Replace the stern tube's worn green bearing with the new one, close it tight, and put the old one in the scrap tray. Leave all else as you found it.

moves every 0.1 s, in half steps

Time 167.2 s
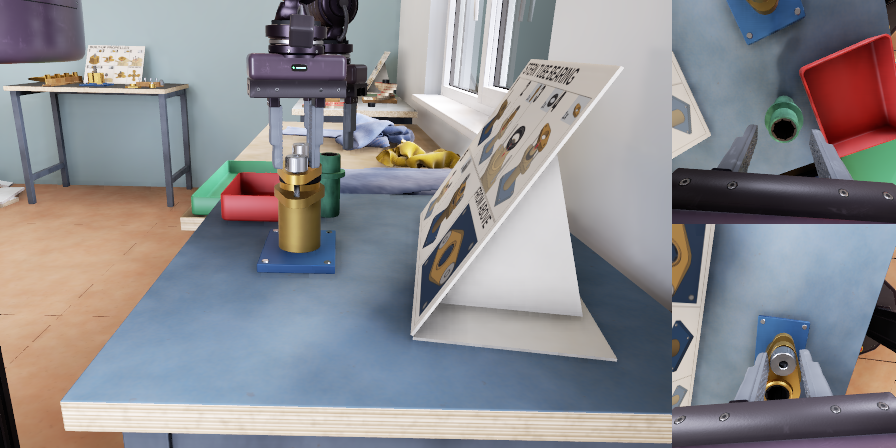C518 R489537410500600500406500467034e465432348 L498541469501600500412500548058e453436518

R496498498502386499500
R497498497500386500500e491472520
R499498498500386500500
R498498501500386500500
R497498500500386500500e498492510
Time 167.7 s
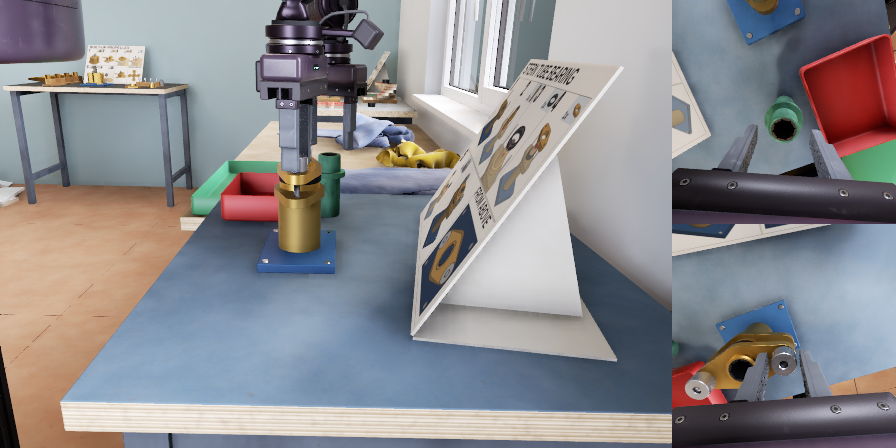C518 R489537410500600500486500401034e462425353 L498541469501600500412500548058e453436518

R497498497502386499500
R499500498502388499500e500500503
R499500498500388500500e506510498
R499500498500386500500e504506502
R499498498500386500500e501502502
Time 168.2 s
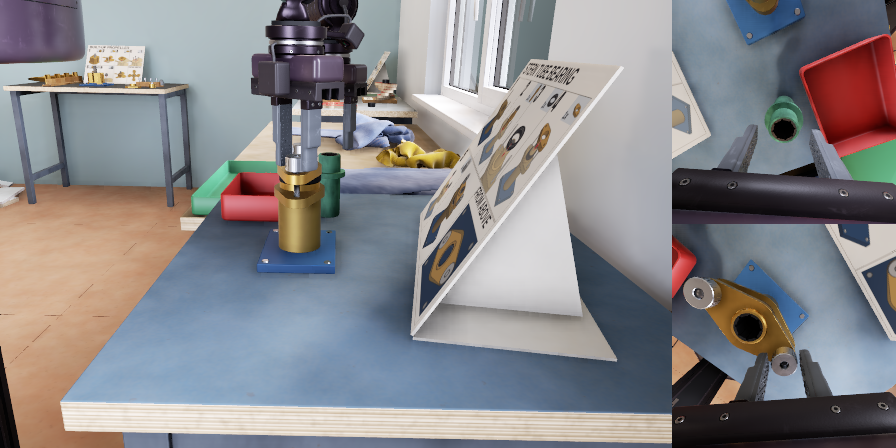C518 R489537409500600500581500441034e462425353 L498541469501600500412500548058e453436518

R496498498500386500500e501504502
R496498498500386500500e501502502
R499498498500386500500e503504500
R499498498500386500500
R499500498500386500500e503502503
